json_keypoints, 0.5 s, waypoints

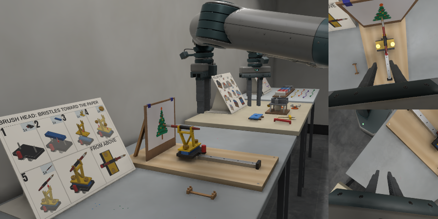R 418 -490 991, 0 0 -100, 94 35 0, 30. L 587 -157 1020, 0 0 -100, -20 -98 0, 47. Base. Camera 387 915 1214, 31 -94 -18, -95 -31 -3
{"right": {"points": [418.4, -490.7, 1111.1, 394.6, -499.2, 991.1, 441.8, -481.4, 991.1]}, "left": {"points": [586.5, -156.6, 1140.0, 580.0, -189.8, 1020.0, 593.6, -123.9, 1019.9]}, "base": [0.0, 0.0, 0.000]}

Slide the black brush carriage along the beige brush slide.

{"right": {"points": [418.6, -490.0, 1111.3, 394.5, -498.9, 991.3, 442.2, -480.9, 991.2]}, "left": {"points": [557.7, -50.3, 1116.5, 549.8, -89.9, 996.6, 565.9, -11.2, 996.4]}, "base": [0.2, -0.2, 0.000]}
